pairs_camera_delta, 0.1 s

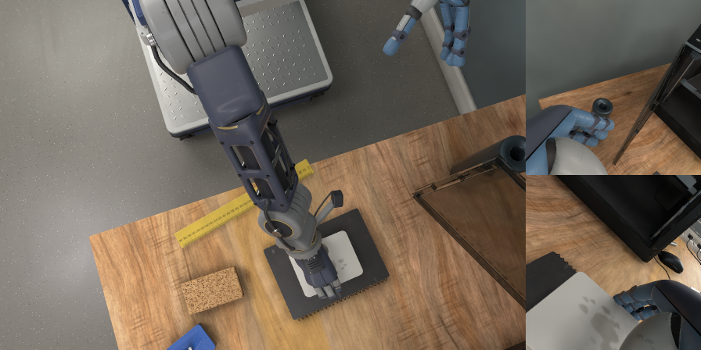R 117 170 888, 16 14 98, 39 90 -19, 81, tips 13 -11 103, 18 89 104, 3 88 105, -10 89 102. L 200 -151 573, -18 91 38, -93 -4 -36, 81, tips 13 10 103, 18 -89 104, 3 -89 105, -11 -90 102. Camera 953, 0 -17 -99

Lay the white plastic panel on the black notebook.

R: position x=+4 y=+3 z=+19 rotation rx=+0.0 ry=+0.3 rz=-0.6 grip=-9 thumb thumb_x=+0 thumb_y=+25 thumb_z=+4 index index_x=+0 index_y=-12 index_z=+3 middle middle_x=+0 middle_y=-9 middle_z=+1 ring ring_x=+0 ring_y=-4 ring_z=+1 | L: position x=+0 y=+0 z=+0 rotation rx=+0.0 ry=+0.0 rz=+0.0
